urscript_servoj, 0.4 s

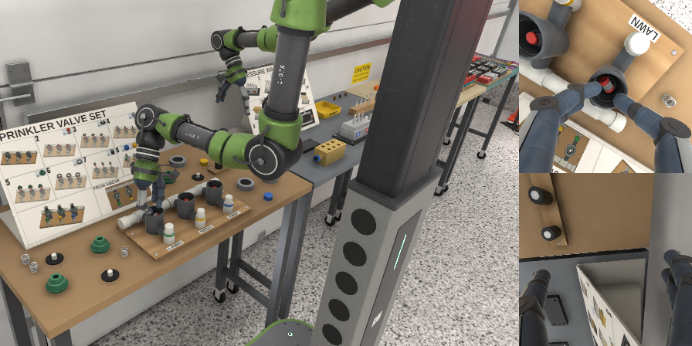R joints 0 49 27 0 -116 0, 643 -224 171, 0 0 -100, 100 0 0, 126, tips 0 -75 146, 12 74 147, -12 74 147. L joints 12 -6 97 -32 -101 -79, 386 325 91, 1 -13 -99, -47 88 -11, 24, tips 0 18 143, 12 -13 146, -12 -33 147. Torso joints 840. Camera -433 893 792, 55 -67 -50, -73 -67 11
servoj([0.0049, 0.8571, 0.4697, -0.0035, -2.0248, -0.0052]) # right
rq_move(0) # right
set_thumb([0.000, -0.075, 0.146]) # right
set_index([0.012, 0.074, 0.147]) # right
set_middle([-0.012, 0.074, 0.147]) # right
servoj([0.2100, -0.1042, 1.6863, -0.5561, -1.7700, -1.3733]) # left
rq_move(207) # left
set_thumb([0.000, 0.018, 0.143]) # left
set_index([0.012, -0.013, 0.146]) # left
set_middle([-0.012, -0.033, 0.147]) # left
set_torso([0.840])

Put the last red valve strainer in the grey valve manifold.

servoj([0.2021, -0.1151, 1.7439, -0.5861, -1.7644, -1.4570]) # left
rq_move(203) # left
set_thumb([0.000, 0.019, 0.146]) # left
set_index([0.012, -0.014, 0.146]) # left
